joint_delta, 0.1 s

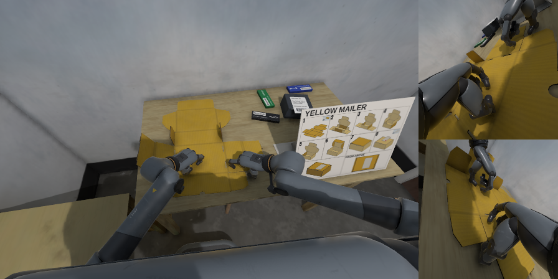R joints 2 67 -50 120 36 -20 7, 419 -171 7, 11 13 -98, 64 75 17, 33, tips 16 13 110, 27 80 112, 6 44 75, -13 40 67. L joints -6 18 -36 110 18 -47 -10, 458 25 5, 15 -14 -98, -69 69 -20, 8, tips 18 -30 107, 26 -65 109, 6 -44 75, -13 -40 67. Torso joints 699. Base. Head -6 54. Camera 118 -7 664, 58 -6 -81, -10 -99 0

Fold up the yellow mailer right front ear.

R504487498495496491502499t501500501i501500500m500500500r500500499 L500497498476506523492507t501506506i500500500m500500500r500500500 T499 B500500500
